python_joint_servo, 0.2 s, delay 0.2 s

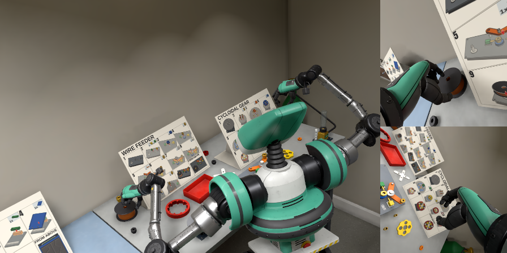R joints 121 81 -69 107 107 -78 -21, 486 -318 336, 31 -7 -95, 65 74 16, 32, tips 15 23 124, 24 70 125, 6 70 125, -10 40 66, -22 39 60. L joints 6 61 12 121 17 -87 64, 500 490 70, 20 22 -96, -63 -72 -29, 33, tips 15 -13 125, 15 -80 125, 6 -43 74, -10 -40 66, -21 -39 59. Torso joints 178. Base. Camera -912 659 1169, 83 -29 -48, -39 -91 -12
right.servo_j([2.115, 1.413, -1.198, 1.864, 1.860, -1.366, -0.367])
right.gripper.move(0.032)
right.move_thumb(0.015, 0.023, 0.124)
right.move_index(0.024, 0.070, 0.125)
right.move_middle(0.006, 0.070, 0.125)
right.move_ring(-0.010, 0.040, 0.066)
right.move_little(-0.022, 0.039, 0.060)
left.servo_j([0.103, 1.069, 0.215, 2.119, 0.300, -1.510, 1.121])
left.gripper.move(0.033)
left.move_thumb(0.015, -0.013, 0.125)
left.move_index(0.015, -0.080, 0.125)
left.move_middle(0.006, -0.043, 0.074)
left.move_ring(-0.010, -0.040, 0.066)
left.move_little(-0.021, -0.039, 0.059)
torso.move(0.178)
base.move(0.000, 0.000, 0.000)

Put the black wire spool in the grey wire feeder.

right.move_thumb(0.015, 0.022, 0.124)
right.move_ring(-0.010, 0.040, 0.065)
left.servo_j([0.076, 1.038, 0.178, 2.099, 0.243, -1.468, 1.150])
left.move_thumb(0.015, -0.014, 0.125)
left.move_little(-0.021, -0.040, 0.059)
